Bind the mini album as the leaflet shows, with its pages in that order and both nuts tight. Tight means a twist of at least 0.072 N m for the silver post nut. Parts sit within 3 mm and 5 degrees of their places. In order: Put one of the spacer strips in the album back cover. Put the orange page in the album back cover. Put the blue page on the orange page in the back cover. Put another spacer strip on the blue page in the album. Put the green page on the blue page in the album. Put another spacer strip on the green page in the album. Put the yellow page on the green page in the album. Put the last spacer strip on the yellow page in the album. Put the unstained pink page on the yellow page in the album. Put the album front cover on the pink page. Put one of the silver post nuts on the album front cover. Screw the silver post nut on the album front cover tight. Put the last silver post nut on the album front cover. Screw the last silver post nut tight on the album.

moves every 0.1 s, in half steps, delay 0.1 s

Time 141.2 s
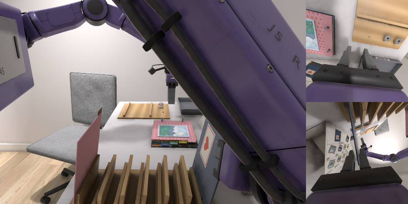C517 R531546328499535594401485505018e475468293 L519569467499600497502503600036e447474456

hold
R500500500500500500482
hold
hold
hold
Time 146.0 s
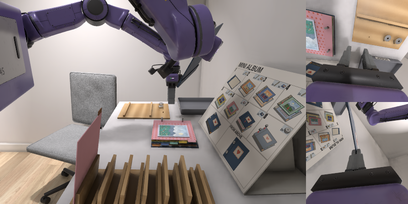C517 R531504389540510591424448539002e452438333 L519569467499600497502503600036e447474456

R479510539518526516500
R477512538520526517500e482494521
R477512535518528519500e488494506
R476516532518528519500e494494495
R475518531518528519500
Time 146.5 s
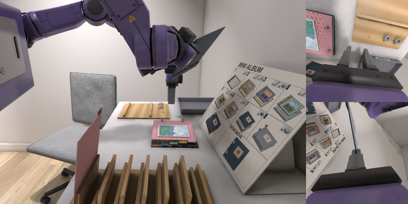C517 R526506397557505582441434546002e448437336 L519569467499600497502503600036e447474456

R473522530520526517500
R473526530520528517500e503508512
R470532527518528516500e514512505
R469536525518528519500
R467538521518526519500e522518511
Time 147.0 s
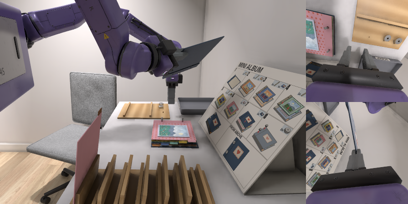C517 R520512403573503569460421546002e449438338 L519569467499600497502503600036e447474456

R466540519518526519500e528522513
R463542520520528517500
R461544519518528516500e521530528
R461546519518528516500e524536528
R460546517517526518500e532540521
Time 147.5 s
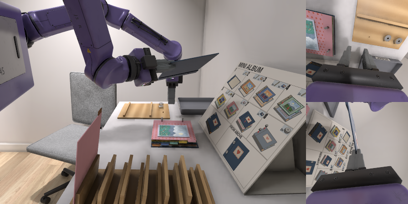C517 R512521408585506553480411541002e454444343 L519569467499600497502503600036e447474456

R461546516520526517500
R462548517520526517500e531548528
R462556517520526517500e540562530
R467566518515526516500e551576523
R474574511513520512500e552586521
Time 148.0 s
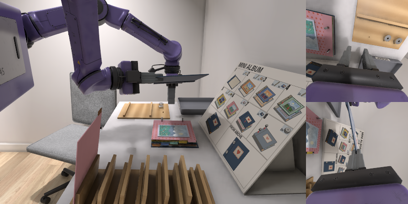C517 R503532412593511536500405531002e462455349 L519569467499600497502503600036e447474456

R482580504510514510500e541586523 L500500500
R490580497506508505500e538582516
R494576495503504502500e534580508
R498574493e533580502
R501572496e528578499
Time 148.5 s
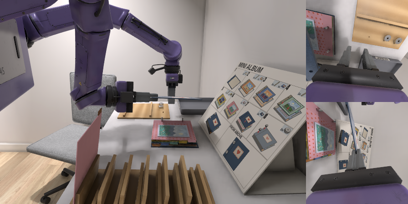C517 R501549412594514530506404526002e470473352 L519569467499600497502503600036e447474456

R502572494e524576498
R501570496
R501560496e514562498
R500546497e512552494
R500528497
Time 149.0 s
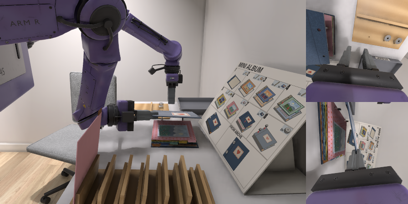C517 R501563411594514530506404526002e474488352 L519569467499600497502503600036e447474456

hold
hold
hold
hold
R499500502503502500500
R497502500506502499500
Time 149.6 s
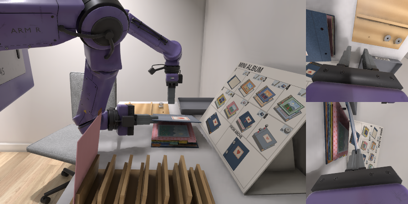C517 R501565411594514530506404526002e475490351 L519569467499600497502503600036e447474456

R497506500508502499500
R497510498510500500500
R500512497510500500500
R500510497510500500500
R501506498
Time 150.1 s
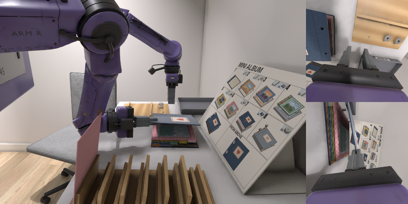C517 R501567411595512530507402519002e474492352 L519569467499600497502503600036e447474456

hold
R498502499503500500500
R498500499
hold
hold
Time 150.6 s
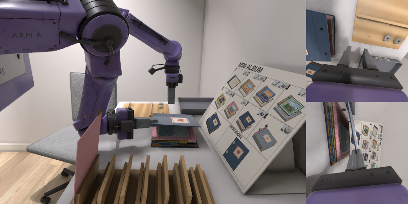C517 R501567410595512530507402517002e474493352 L519569467499600497502503600036e447474456

R500502500
hold
R500506500
R502506501
R500506500
R500504500
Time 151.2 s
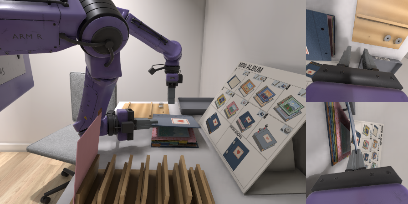C517 R501568410595512530507402517002e474494352 L519569467499600497502503600036e447474456

R499504502
R499506502
R500506500
R498506499
R498506499
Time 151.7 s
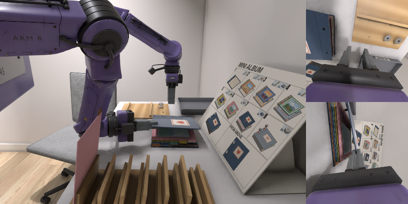C517 R501570411595512530507402517002e474495353 L519569467499600497502503600036e447474456

R498506499
R498506499
hold
R500502500
hold
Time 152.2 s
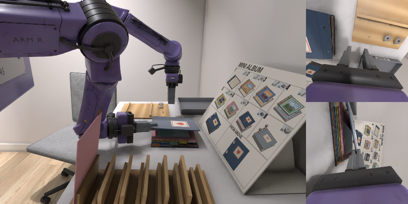C517 R501571410595512530507402517002e474496353 L519569467499600497502503600036e447474456

hold
R501500498500500500514
R501500498500500500506
hold
R500500500500500500505
hold
